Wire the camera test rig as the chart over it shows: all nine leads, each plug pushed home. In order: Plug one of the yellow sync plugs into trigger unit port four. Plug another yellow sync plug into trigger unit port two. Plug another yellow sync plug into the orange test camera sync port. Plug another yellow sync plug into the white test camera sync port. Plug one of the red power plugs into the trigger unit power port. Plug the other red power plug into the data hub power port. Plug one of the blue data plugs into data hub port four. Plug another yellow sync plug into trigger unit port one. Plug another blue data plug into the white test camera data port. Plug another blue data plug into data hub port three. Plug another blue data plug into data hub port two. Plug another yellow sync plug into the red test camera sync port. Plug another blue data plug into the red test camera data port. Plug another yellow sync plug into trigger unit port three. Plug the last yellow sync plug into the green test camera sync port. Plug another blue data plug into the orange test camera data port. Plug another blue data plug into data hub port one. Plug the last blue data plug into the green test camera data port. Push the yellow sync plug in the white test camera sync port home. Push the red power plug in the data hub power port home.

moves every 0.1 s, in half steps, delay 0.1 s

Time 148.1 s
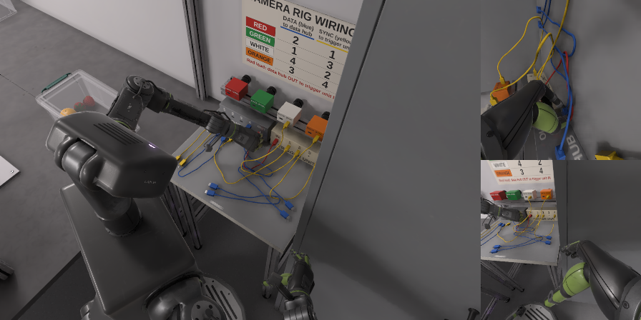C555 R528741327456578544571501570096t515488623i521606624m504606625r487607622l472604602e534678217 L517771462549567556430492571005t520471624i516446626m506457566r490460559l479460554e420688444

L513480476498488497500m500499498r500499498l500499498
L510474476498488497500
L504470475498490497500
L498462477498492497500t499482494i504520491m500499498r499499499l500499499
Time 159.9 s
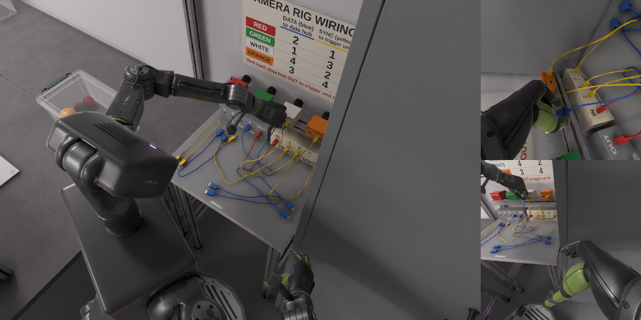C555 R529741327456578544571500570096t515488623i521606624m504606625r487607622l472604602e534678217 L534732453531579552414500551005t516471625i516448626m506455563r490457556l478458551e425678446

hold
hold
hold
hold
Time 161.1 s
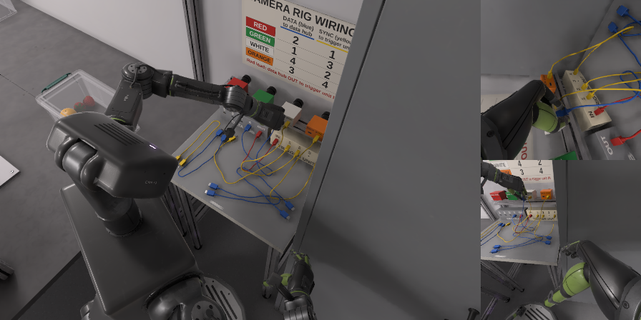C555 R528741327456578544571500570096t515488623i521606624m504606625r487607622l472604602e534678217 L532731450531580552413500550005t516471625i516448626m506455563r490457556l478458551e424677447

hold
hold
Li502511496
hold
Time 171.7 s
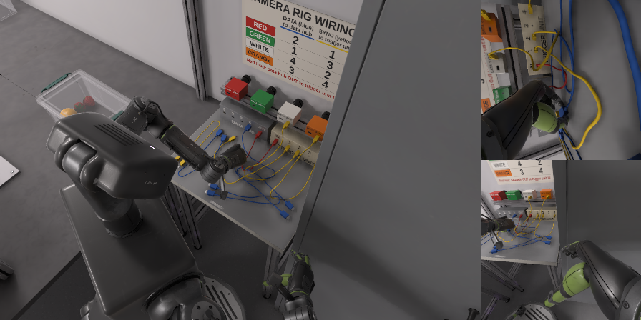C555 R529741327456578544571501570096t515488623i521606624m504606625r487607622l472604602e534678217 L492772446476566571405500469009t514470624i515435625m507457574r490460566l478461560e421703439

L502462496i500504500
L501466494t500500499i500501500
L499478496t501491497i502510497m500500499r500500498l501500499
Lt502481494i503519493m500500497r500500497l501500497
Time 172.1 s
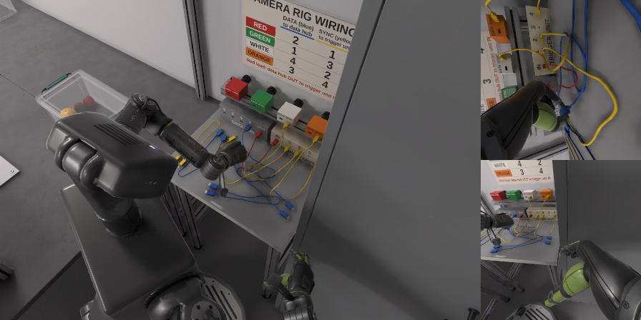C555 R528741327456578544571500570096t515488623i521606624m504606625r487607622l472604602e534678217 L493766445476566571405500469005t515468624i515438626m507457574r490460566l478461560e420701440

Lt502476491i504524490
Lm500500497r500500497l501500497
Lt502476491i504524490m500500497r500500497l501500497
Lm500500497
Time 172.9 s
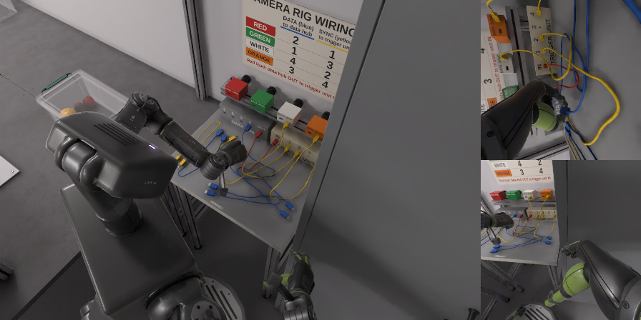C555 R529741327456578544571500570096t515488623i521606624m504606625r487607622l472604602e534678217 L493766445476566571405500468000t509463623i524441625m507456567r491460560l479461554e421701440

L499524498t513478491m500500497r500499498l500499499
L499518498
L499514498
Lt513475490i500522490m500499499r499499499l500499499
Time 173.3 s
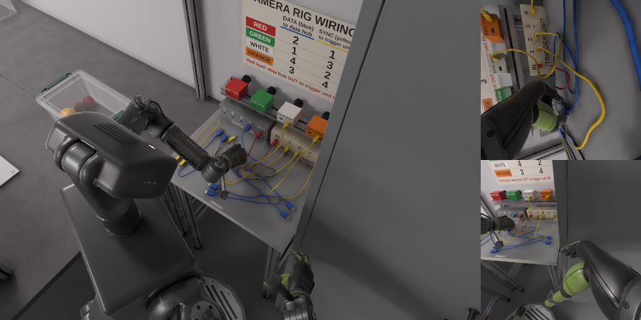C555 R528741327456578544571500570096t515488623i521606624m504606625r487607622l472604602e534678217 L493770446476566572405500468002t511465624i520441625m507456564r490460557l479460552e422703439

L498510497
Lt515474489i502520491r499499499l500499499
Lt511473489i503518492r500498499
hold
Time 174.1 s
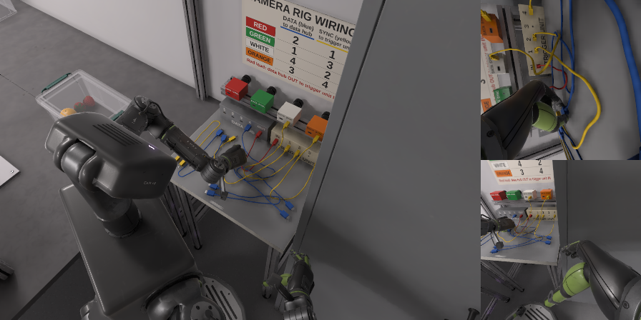C555 R528741327456578544571500570096t515488623i521606624m504606625r487607622l472604602e534678217 L492771445476566572405500468004t514467624i516442624m507455563r490457556l478459551e422703438

L500484497499502498500
L506470498499508498500t506469486
L512456499499514498500
L520450501497522500500i504529485
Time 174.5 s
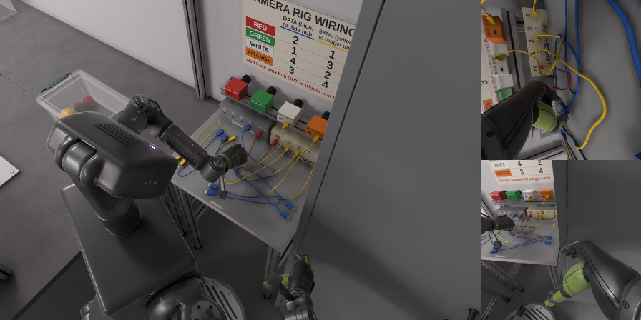C555 R529741327456578544571501570096t515488623i521606624m504606625r487607622l472604602e534678217 L493768445479566572404500471003t513467624i517442625m507455563r490457556l478459551e421702439

L529450504497530500500
L542448505494534499500
L551444503494536499500e493456515
L557438504494536499500
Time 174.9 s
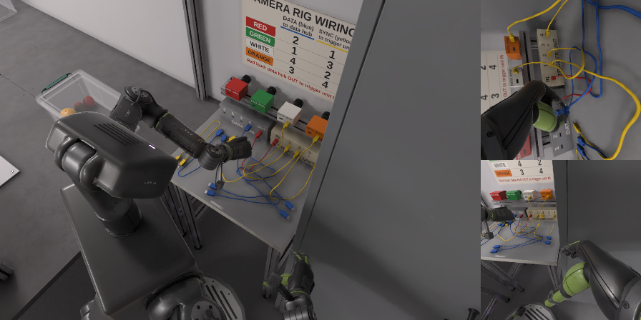C555 R528741327456578544571500570096t515488623i521606624m504606625r487607622l472604602e534678217 L501758446494568573400500491003t514467624i517441625m507455563r490457556l478459551e417694442

L558434506496536501500
L558432506496536501500
L557432504494536499500
L557434504493536500500
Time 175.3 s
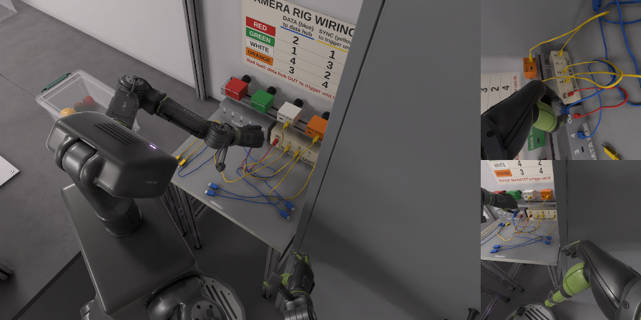C555 R529741327456578544571500570096t515488623i521606624m504606625r487607622l472604602e534678217 L514744447513571569402499519003t514467624i517441625m507455563r490457556l478459551e417685445

L558438506494536502500
L550450509497534502500
L537466511497534502500
L519482513496528501500
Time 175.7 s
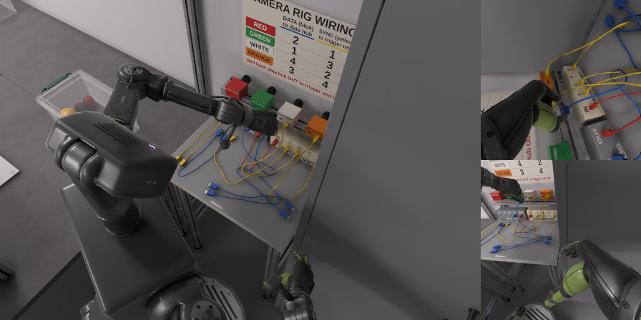C555 R528741327456578544571500570096t515488623i521606624m504606625r487607622l472604602e534678217 L526733448528573562409500541003t514467624i517441625m507455563r490457556l478459551e420677446

L506492513497518500500e504476502
L500498507e506486501
hold
hold
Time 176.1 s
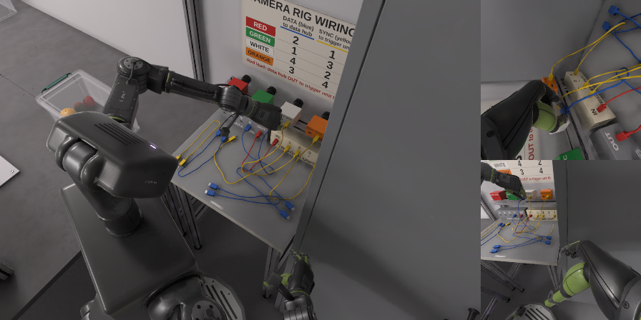C555 R528741327456578544571500570096t515488623i521606624m504606625r487607622l472604602e534678217 L531730450538575555418500557003t514467624i517441625m507455563r490457556l478459551e422672447

hold
L497500500500502500500
hold
L498498501497496500500
L503498500492490503500
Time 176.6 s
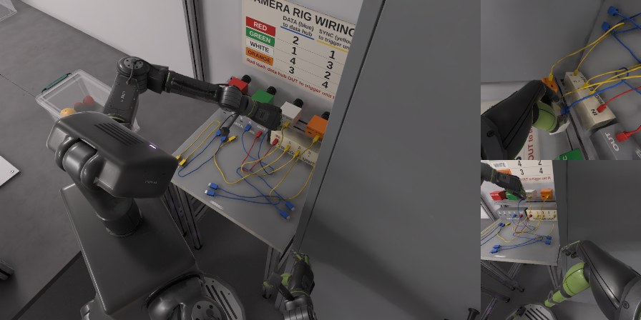C555 R529741327456578544571500570096t515488623i521606624m504606625r487607622l472604602e534678217 L531730451538575554418500557003t514467624i517441625m507455563r490457556l478459551e422672447

L504498502490484502500
L506496501490482502500
L503498500491486501500t505470487
L500496500496494501500
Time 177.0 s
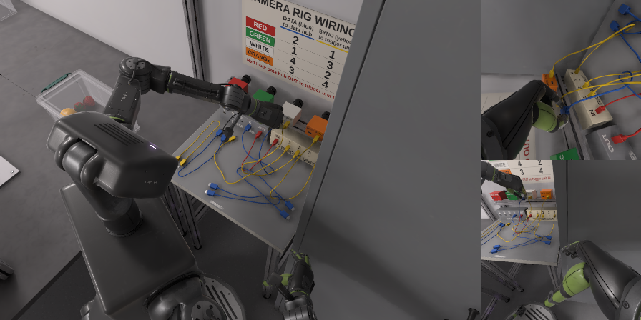C555 R529741327456578544571500570096t515488623i521606624m504606625r487607622l472604602e534678217 L532730451531579553413502548003t514467624i517441625m507455563r490457556l478459551e424673447

hold
hold
hold
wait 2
L502498503495498496500
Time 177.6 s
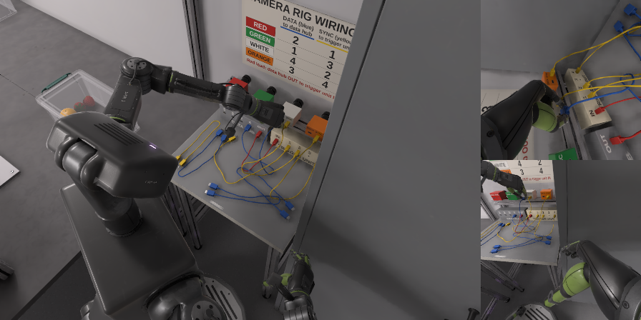C555 R528741327456578544571500570096t515488623i521606624m504606625r487607622l472604602e534678217 L532730451529580552411503546003t513467624i517441625m507455563r490457556l478459551e424673447

L505498507490496492500
L502498506
L500498503
L501498504
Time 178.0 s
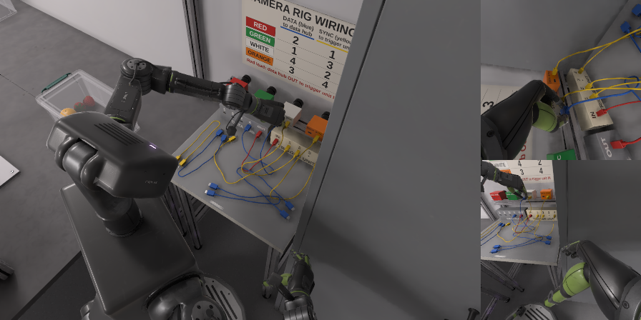C555 R529741327456578544571500570096t515488623i521606624m504606625r487607622l472604602e534678217 L533730452531582549411507544003t513467624i517441625m507455563r490457556l478459551e424673447

L502498503
L503498508
L504498509500502500500
L503500508
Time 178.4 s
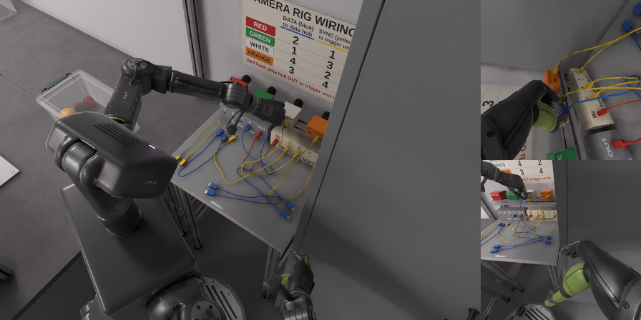C555 R528741327456578544571500570096t515488623i521606624m504606625r487607622l472604602e534678217 L533730453531582549411508544003t513467624i517442625m507455563r490457556l478459551e424673447

hold
L502498506
hold
L502498506
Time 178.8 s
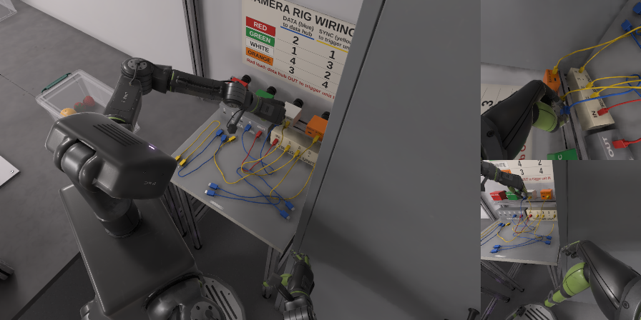C555 R528741327456578544571500570096t515488623i521606624m504606625r487607622l472604602e534678217 L534730454531582548411508545003t514467624i517442625m507455563r490457556l478459551e425673447

L502498510497504502500
L504498517493506505500
L505498521495508503500
L504500527500508500500
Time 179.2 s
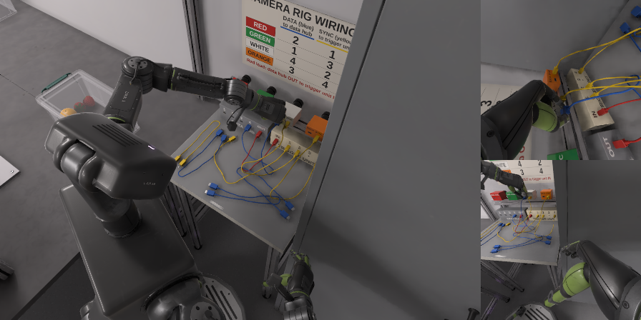C555 R528741327456578544571500570096t515488623i521606624m504606625r487607622l472604602e534678217 L534730454531584545412507547003t515467624i517442625m507455563r490457556l478459551e426671447

L504502527502506499500e510494500
L505502528502504499500
L505502528t502469486i504528486
hold
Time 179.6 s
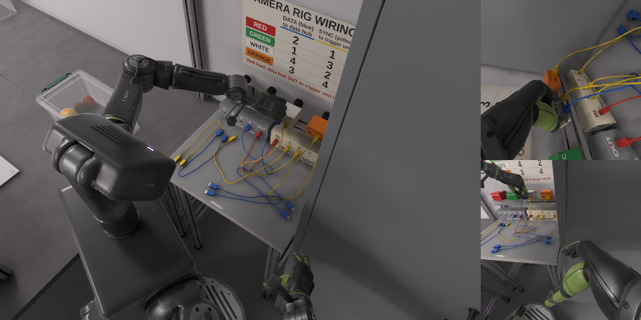C555 R528741326456578545571500570096t515488623i521606624m504606625r487607622l472604602e534677217 L534729456533584542415507552003t517467624i517441625m507455563r490457556l478459551e427670447

hold
L504504524502496499500
L504504509503490500500
L503502498501484502500
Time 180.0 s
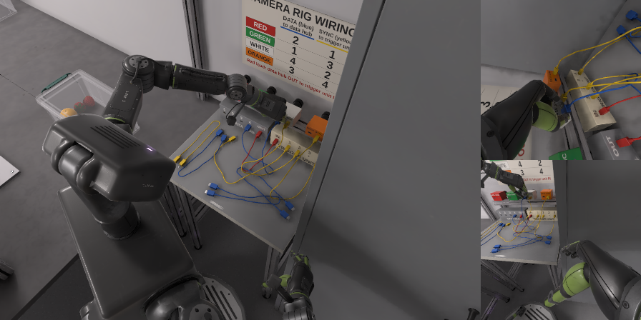C555 R528741326456578545571500570096t515488623i521606624m504606625r487607622l472604602e534678217 L534729456533584542415508552003t518466624i517441625m507455563r490457556l478459551e427670447

L503502498500486500500
L503500500
hold
Lt505469486
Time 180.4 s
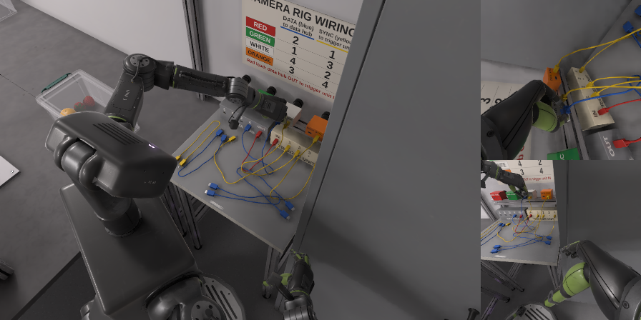C555 R528741327456578544571500570096t515488623i521606624m504606625r487607622l472604602e534678217 L534730455529584545411507545003t515467624i517441625m507455563r490457556l478459551e427670447

Lt504476491i503522491
Lt501492498i501508498
Lt500501500i501499500
Lt500502500i501497500
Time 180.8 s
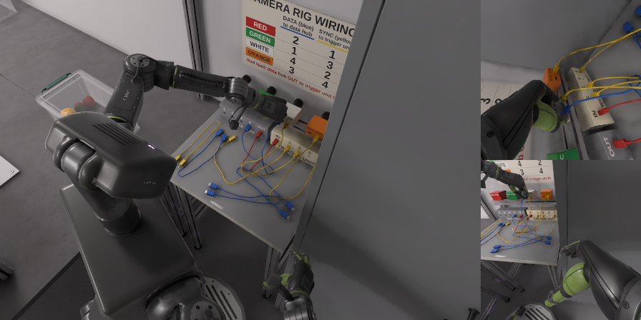C555 R528741327456578544571500570096t515488623i521606624m504606625r487607622l472604602e534678217 L534730455529584545411507545004t515467624i516441625m507455563r490457556l478459551e427670447

Lt500503499i500495500
hold
hold
Lt500501500i500496500
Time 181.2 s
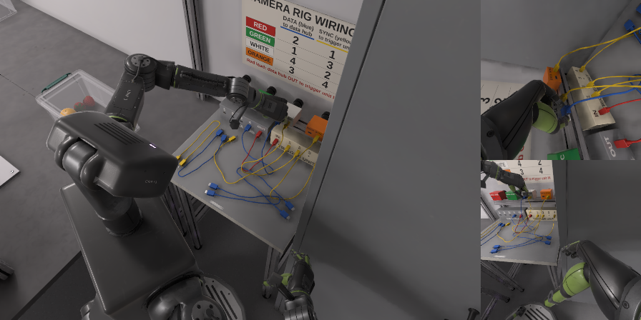C555 R529741327456578544571501570096t515488623i521606624m504606625r487607622l472604602e534678217 L535730456529584545411507545009t515471624i517439624m507455563r490457556l478459551e427670447

hold
L493492490i500496500
L489482481i500496501
L481472467500506500500
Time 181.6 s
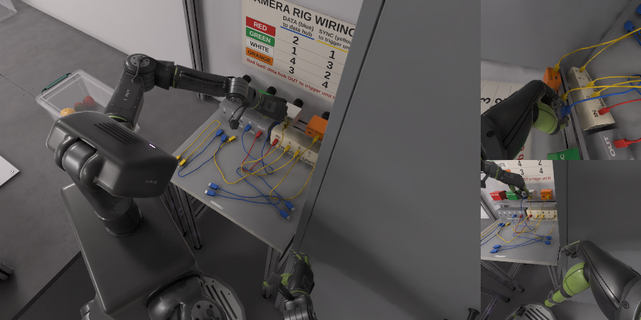C555 R528741327456578544571500570096t515488623i521606624m504606625r487607622l472604602e534677217 L534729455529584545411507545011t515472624i517436624m507455563r490457556l478459551e427670447

L476462451500512500500t500501500i500499501m500500501
L472458439502522499500i499501500m500501505r500503503l501502503
L473456431503530500500m500500506r500502506l500502505
L478462427503536500500t500500501i498500500m500500506r500501505l500501504
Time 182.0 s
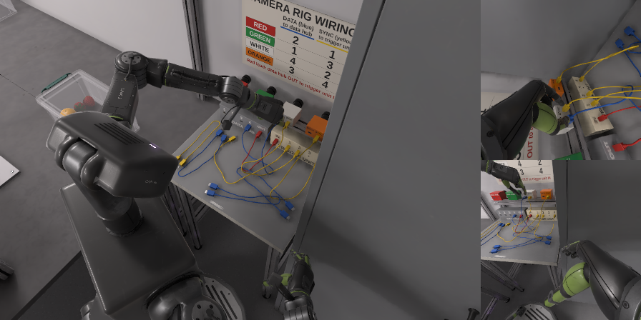C555 R528741327456578544571500570096t515488623i521606624m504606625r487607622l472604602e534677217 L530722445534584543415507553013t515472624i517434625m507456564r490458556l478459551e421667447

L484472428501542502500m499500506r500500503l500500502e492486499
L492496437501548502500m499501505r500500502l500500502e507498500
L501520443503554500500r500500502e520514501
L508536445502558499500m500500502r500500502
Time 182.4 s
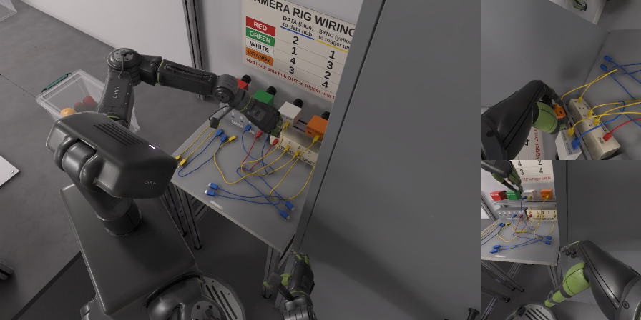C555 R528741327456578544571500570096t515488623i521606624m504606625r487607622l472604602e534678217 L527717430545583532436505576012t515473625i515434625m506457572r490460562l478460556e419665447

L510540444502560499500r500500502l501500502
L510544444503560498500r500500502
L510544444502560496500r500500502
L510546444502560496500l500500501
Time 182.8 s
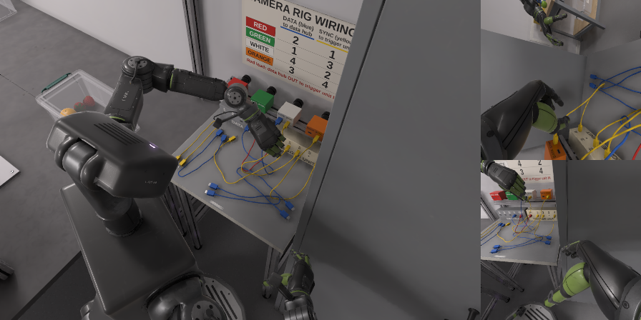C555 R529741327456578544571500570096t515488623i521606624m504606625r487607622l472604602e534678217 L529725418554583514469504595012t515473625i515434625m506457574r490460564l479461558e427673447

L511546443503560498500e570534485
L514546444503560498500r500500501e578530479
L514544446502560496500e579532474
L512542448502558496500e578532468
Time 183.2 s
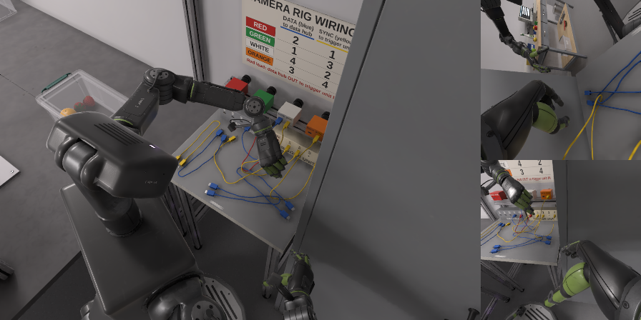C555 R528741327456578544571500570096t515488623i521606624m504606625r487607622l472604602e534678217 L532735405557582490514502599012t515473625i515434625m506457574r490460566l479461559e442681444

L512544450500554497500e578528462
L512550458500542497500
L509558464502530499500
L505562469502520499500
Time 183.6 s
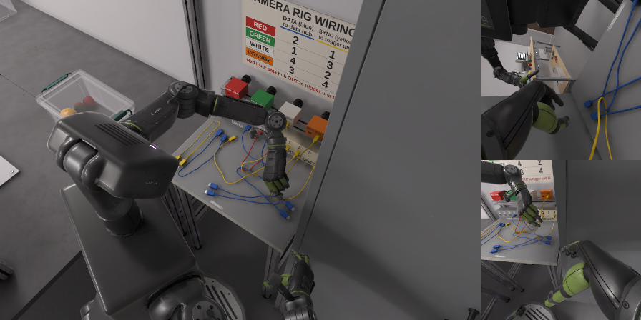C555 R529741327456578544571500570096t515488623i521606624m504606625r487607622l472604602e534678217 L535745393550580467554501584012t515473625i515434625m506457574r490460566l479461559e458688436

L503564473502514499500
L501550480502510499500
L501532487502508499500
L501514494
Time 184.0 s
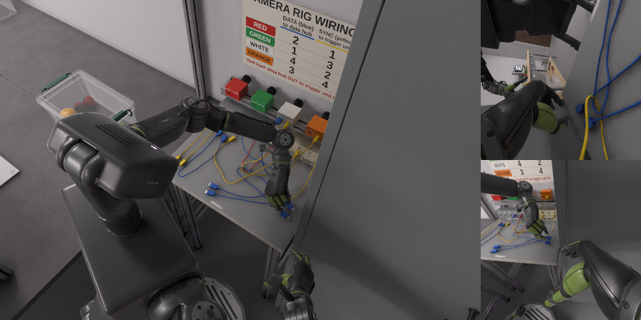C555 R529741327456578544571500570096t515488623i521606624m504606625r487607622l472604602e534678217 L537760386545580460566500575012t515473625i515434625m506457574r490460566l479461559e465696429

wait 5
L497498502
hold
hold
hold
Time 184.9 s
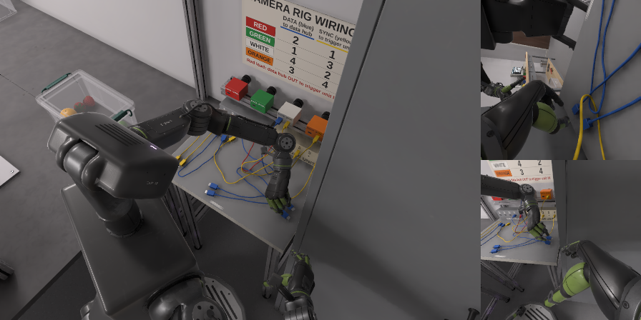C555 R529741327456578544571500570096t515488623i521606624m504606625r487607622l472604602e534678217 L537762385544580460568500574012t515473625i515434625m506457574r490460566l479461559e466697428

L496504501
L497512502501500502500e508498494
L498520501502500503500
L498524501502500503500
L496528501
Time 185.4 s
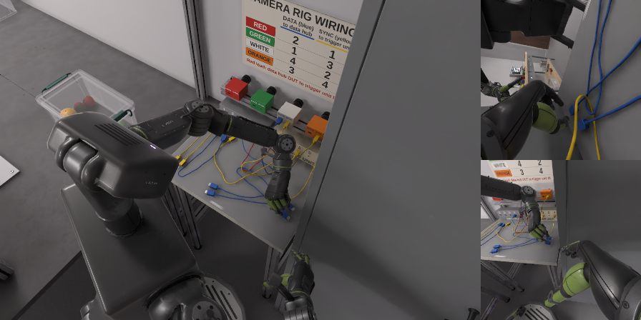C555 R529741327456578544571500570096t515488623i521606624m504606625r487607622l472604602e534678217 L537764386543581460568500574012t515473625i515434625m506457574r490460566l479461559e467697426

L496524501
L497516500
L498508501
L497502500
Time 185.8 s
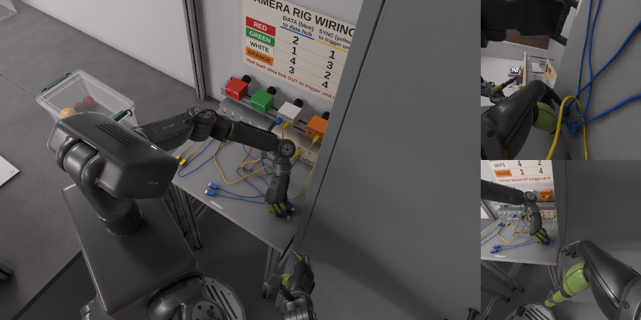C555 R529741327456578544571500570096t515488623i521606624m504606625r487607622l472604602e534678217 L537771386542582461568500574012t515473625i515434625m506457574r490460566l479461559e468700424

Lt500494500i500504500
hold
Li501505500
Lt501494500i501505500
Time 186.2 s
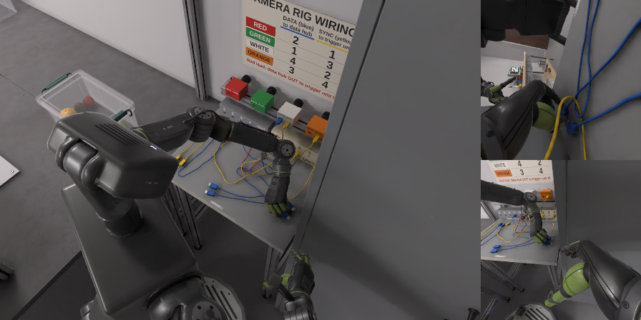C555 R529741327456578544571500570096t515488623i521606624m504606625r487607622l472604602e534678217 L537771386542582461568500574008t514469625i515436625m506457574r490460566l479461559e468700424

L498498501t501495500i501505500
L497490502t501496499i501505499
L495478506t501487495i502514495m500500498r500500498l500500499
L484460516500492500500t502482493i503519493m500500497r500500497l501500497
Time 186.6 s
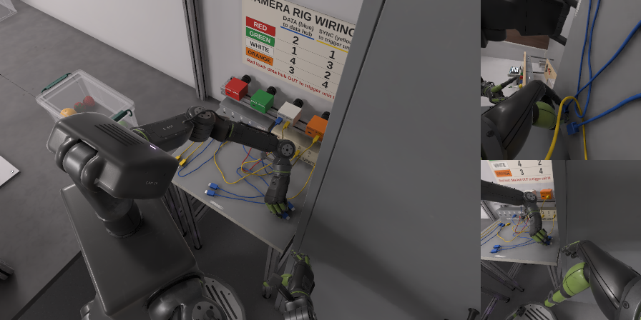C555 R529741327456578544571500570096t515488623i521606624m504606625r487607622l472604602e534678217 L537770386542582461568500574004t515466625i516437626m506457574r490460566l479461559e468700424

L470450531500484500500t501488496i501511496m500500497
L451450549499472498500t502487496i502512496m500500497r500500497e420466563
L436458559499462498500t501489496i501511496m500500497r500500497l501500498e394466565
L425478567499452498500t501488496i502512496m500500497l500500498e375476555
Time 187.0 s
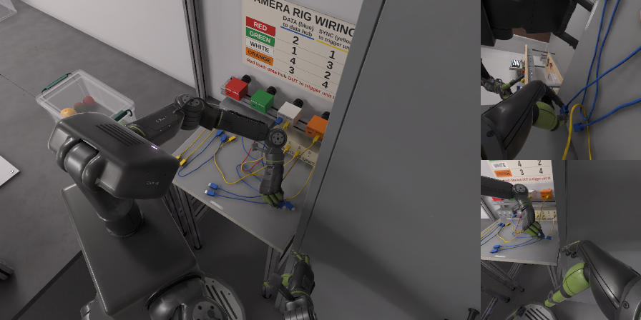C555 R529741327455578544571500570096t515488623i521606624m504606625r487607622l472604602e534678217 L531761392547582467558500581003t515466624i515439625m506456571r490460563l479461556e457694434

L423494571499446498500t501489496i501511496m500500497r500500497l500500498e369484540
L420500571499444498500t502486495i503514495m500500497l500500498e367480527
L422498569499442498500t502488496i502511496m500500497r500499497l500499498e374474515
L423498568499442498500m500500497l500499498e381470505
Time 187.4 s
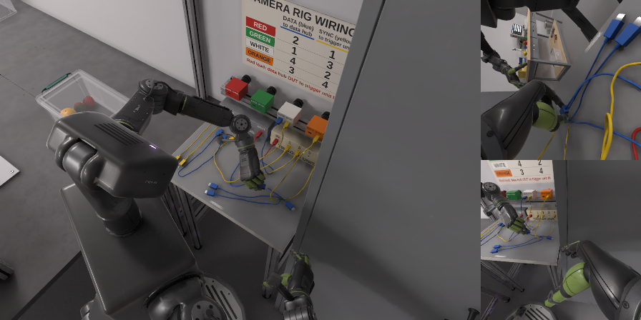C555 R528741327456578544571500570096t515488623i521606624m504606625r487607622l472604602e534677217 L515759408557581488522499598003t515466624i516439625m506456567r490460560l479460554e428689444

L426496569499442498500t501488497m500500497r500499498l500499498
L427498570500444497500m500499498r499499498
L427500570500444497500
L426502572500442497500
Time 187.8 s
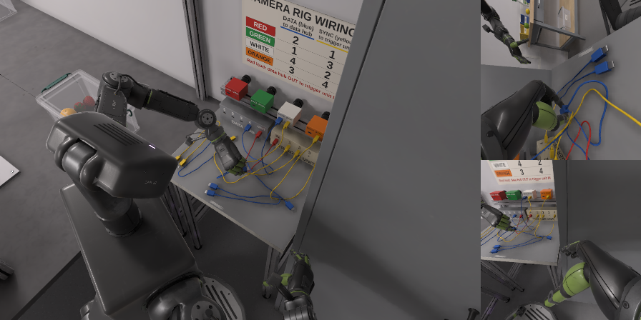C555 R528741327456578544571500570096t515488623i521606624m504606625r487607622l472604602e534678217 L499758425558580513478500598003t515466624i516439625m507456564r490459557l479459552e403682443

L427502570500442497500m500499499r500498499l500499499
L431502568502444499500
L441500566502448499500t501487496i502513496l500499500
L464500560502462499500t501485495i502516495
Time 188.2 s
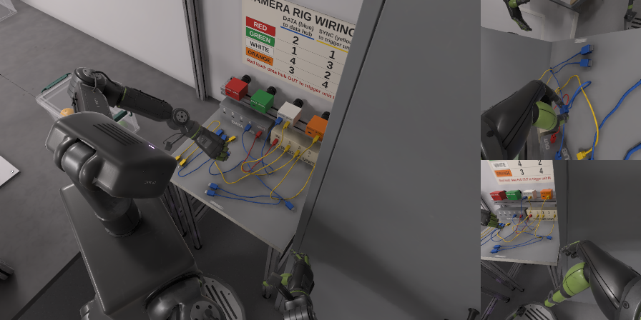C555 R528741327456578544571500570096t515488623i521606624m504606625r487607622l472604602e534678217 L483759441548580537439500579004t515466624i516439625m507455563r490457556l478458551e387674439

L488500552500476500500t502482494i503518494
L510500546500486500500t502480492i504520492
L526502540502492499500t501487496i502513496
L531502537502494499500t501489496i501511496
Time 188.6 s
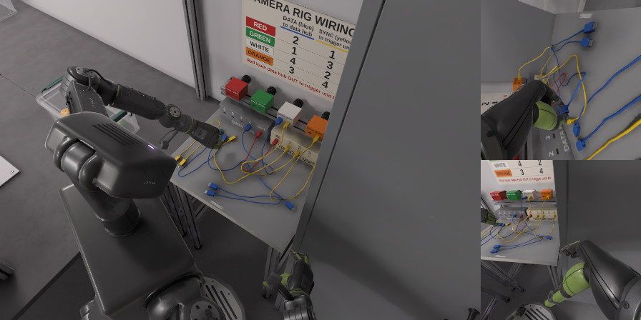C555 R528741327456578544571500570096t515488623i521606624m504606625r487607622l472604602e534678217 L479759454539579546423501564003t515465624i517439625m507454562r490457556l478458551e385673438

L530500535501496502500
L530500535501496502500
L530500535500496500500
L529500538500496500500e532510511
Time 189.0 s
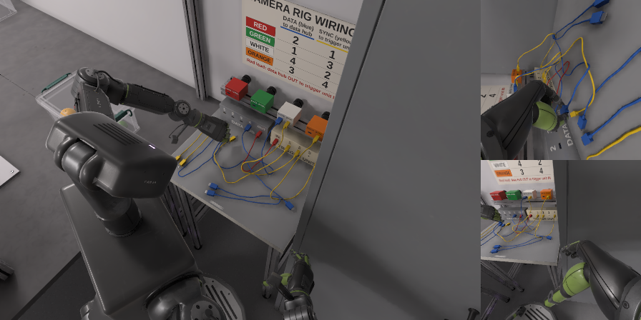C555 R528741327456578544571500570096t515488623i521606624m504606625r487607622l472604602e534678217 L486760463537579548421500561004t515466624i516439625m507454562r490457556l478458551e391676440

L528500539502496499500e532506511
L528498539502496499500e527512508
L524500534500496500500e526516506
L518498526500496500500e523508506
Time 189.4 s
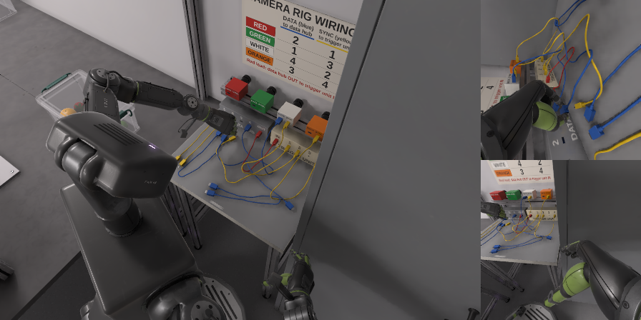C555 R528741327456578544571501570096t515488623i521606624m504606625r487607622l472604602e534678217 L492761471536579549419500559004t515466624i516439625m507454562r490457556l478458551e398679442

L513496518
L506498508
hold
hold
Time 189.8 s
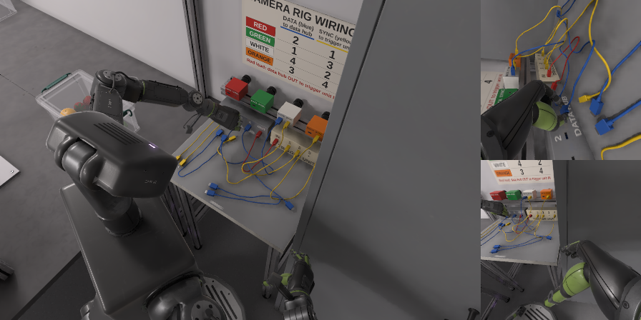C555 R528741327456578544571500570096t515488623i521606624m504606625r487607622l472604602e534678217 L495761476535579550418500557004t515466624i516439625m507454562r490457556l478458551e402681443

hold
hold
L499498496
hold
hold
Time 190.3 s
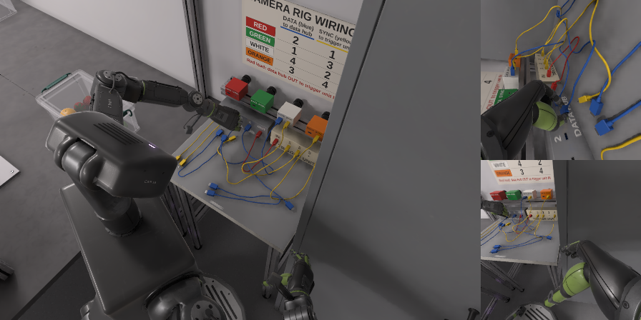C555 R528741327456578544571501570096t515488623i521606624m504606625r487607622l472604602e534678217 L495761476535579550418500557004t515466624i516439625m507454562r490457556l478458551e402681443

hold
L501498502500494497500
L505498504499488496500
L505498504
L505498504
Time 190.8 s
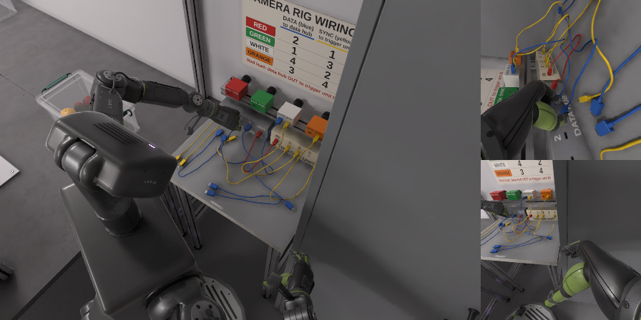C555 R528741327456578544571500570096t515488623i521606624m504606625r487607622l472604602e534678217 L496761476534579551416502554004t515466624i516439625m507454562r490457556l478458551e402681443

L503498505
L502498503
L502498506
L501498509502502499500
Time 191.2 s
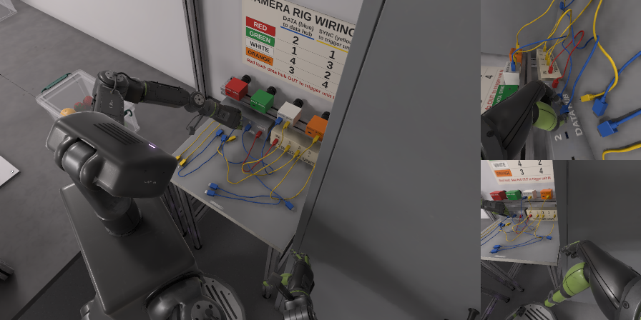C555 R528741327456578544571500570096t515488623i521606624m504606625r487607622l472604602e534678217 L497761478534579552415502553004t515466624i516439625m507454562r490457556l478458551e403681443

Lt502487496i501512496
Lt502484495i501515495
Lt502482494i502517494
Lt502479492i503519493
